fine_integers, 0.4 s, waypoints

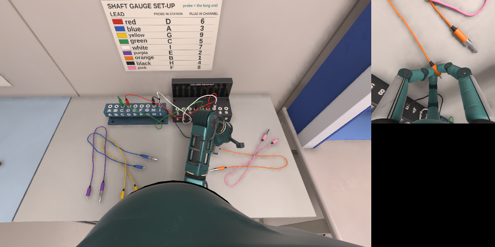R 414 -211 900, 0 -1 -100, -14 99 -1, 5, tips 0 -7 148, 15 9 152, -7 4 149. Base. Camera 100 -14 1585, 55 -11 -83, -20 -98 0
41396,-21071,89966,2205,-31333,100,520,0,-667,14813,1536,887,15173,-719,415,14880,0,0,0

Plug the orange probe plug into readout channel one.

46677,-19662,89968,-2530,-31289,88,946,0,731,13915,-1469,-816,13119,1357,-755,13188,13,0,4
